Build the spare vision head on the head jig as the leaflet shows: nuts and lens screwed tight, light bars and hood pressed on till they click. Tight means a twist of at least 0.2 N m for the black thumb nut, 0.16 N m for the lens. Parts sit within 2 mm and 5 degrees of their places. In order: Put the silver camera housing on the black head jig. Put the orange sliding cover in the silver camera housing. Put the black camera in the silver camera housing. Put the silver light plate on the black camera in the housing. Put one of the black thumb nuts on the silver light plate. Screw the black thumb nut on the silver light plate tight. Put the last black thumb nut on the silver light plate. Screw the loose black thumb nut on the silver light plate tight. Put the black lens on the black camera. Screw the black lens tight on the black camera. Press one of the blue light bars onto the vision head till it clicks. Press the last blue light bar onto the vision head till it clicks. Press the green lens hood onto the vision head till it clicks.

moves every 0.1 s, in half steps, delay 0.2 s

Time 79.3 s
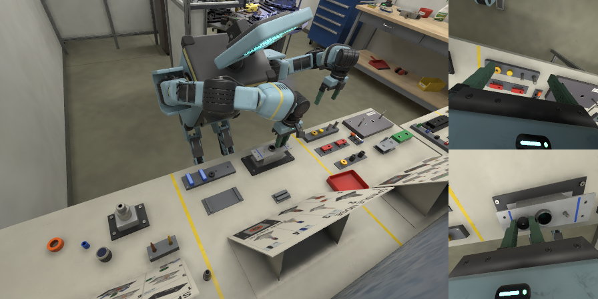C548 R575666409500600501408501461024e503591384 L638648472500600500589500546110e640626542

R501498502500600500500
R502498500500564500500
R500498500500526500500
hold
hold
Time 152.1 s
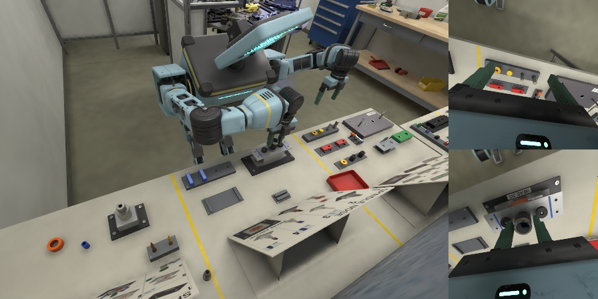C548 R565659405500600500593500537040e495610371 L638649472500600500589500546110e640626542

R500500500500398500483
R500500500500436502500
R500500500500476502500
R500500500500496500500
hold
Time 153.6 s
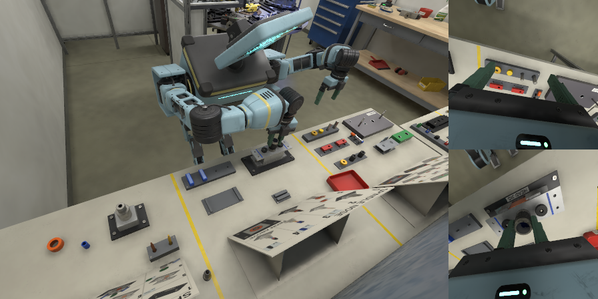C548 R565659405500600500599500514032e495608371 L638648472500600500589500546110e640626542

R500498500498618500500
R500498500498620500500
R500498500500620500500e496470509
R500498500498620500500
R500498500498620500500
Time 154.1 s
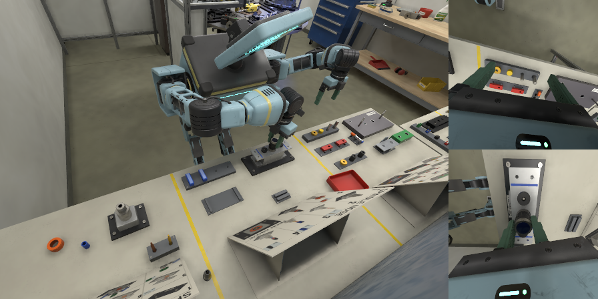C548 R565660405500600500556500417032e494603373 L638649472500600500589500546110e640626542

R500498500498618500500
R500498500500620500500e499468514
R500498500500620500500
R502498500498620500500
R502498500498618500500
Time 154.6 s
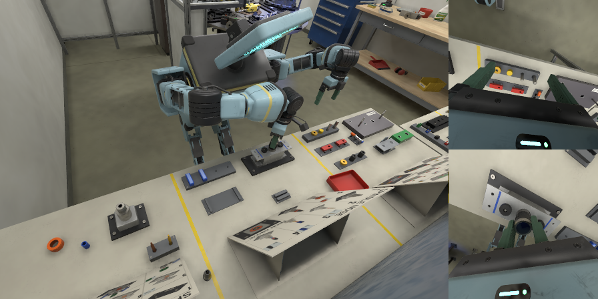C548 R565660405500600500450500413032e494595376 L638648472500600500589500546110e640626542

R500498500500620500500e500462525
R500498500500620500500
R500498502500620500500
R501498502500618500500
R501498502500610500514
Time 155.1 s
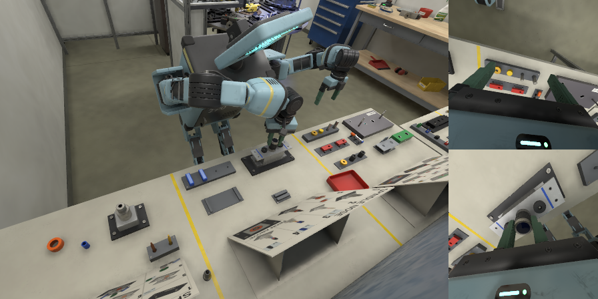C548 R565660404501600500400501507032e493586381 L638649472500600500589500546110e640627542

R501498502500570500508
R500498500500526500500
hold
hold
hold
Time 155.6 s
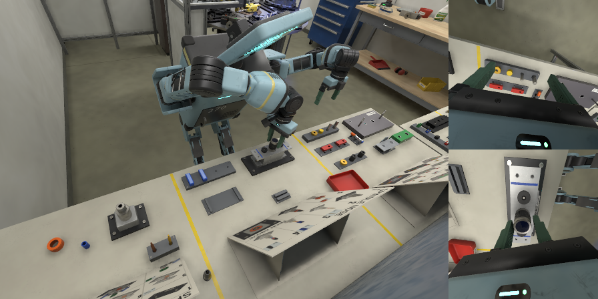C548 R565659405501600499432501573040e494579386 L638649472500600500589500546110e640627542

hold
R500500500500450500500
R500500500500402500500
R499500498500382502500
R499500498500382502500e500530477
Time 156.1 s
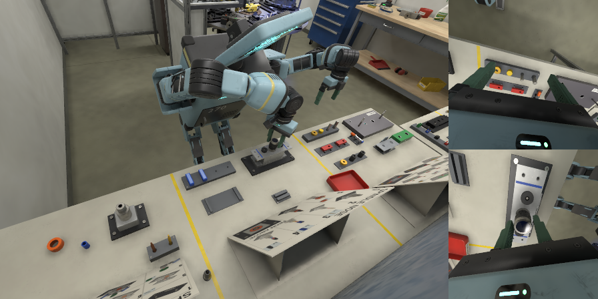C548 R565659405501600499416501554040e494580385 L638649472500600500589500546110e640627542

R500502500500382500500
R500502500500382500500
R500502500500382500500
R500500500500382500500
R500500500500382500500
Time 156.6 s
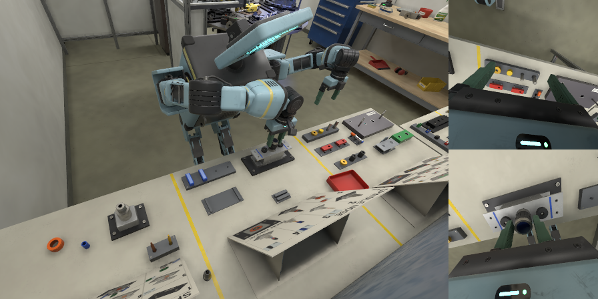C548 R565659405500600500414500449040e494590378 L638649472500600500589500546110e640626542

R500500500500380500500e501526488
R500500500500380500500
R500500500500382500500
R500502500500382500500
R500500498500382500500e502522492
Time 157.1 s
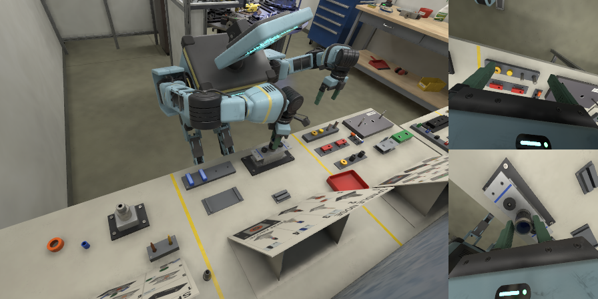C548 R565659405500600500508500400040e494598374 L638649472500600500589500546110e640626542

R500500500500382502500
R500500500500382502500
R500502500500380500500
R500502500500382500500e500520494
R500500500500382500500
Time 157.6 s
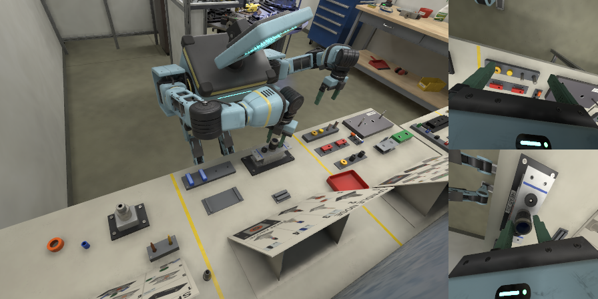C548 R565659405500600499593500462040e495605372 L638649472500600500589500546110e640626542

R500500500500382500500
R500500500500380502500
R500500500500380502500e502512499
R500500500500380500500
R500502500500390500483
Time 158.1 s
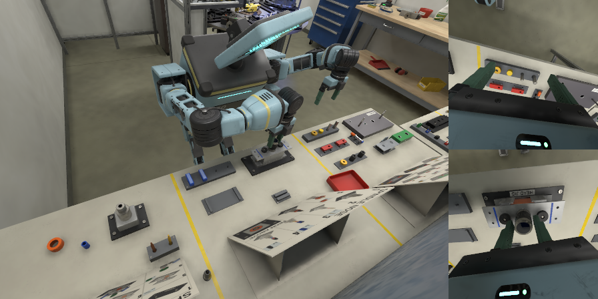C548 R565659405500600499575500566040e495611371 L638649472500600500589500546110e639626542

R500502500500430502500
hold
hold
R500500500500500500500
hold
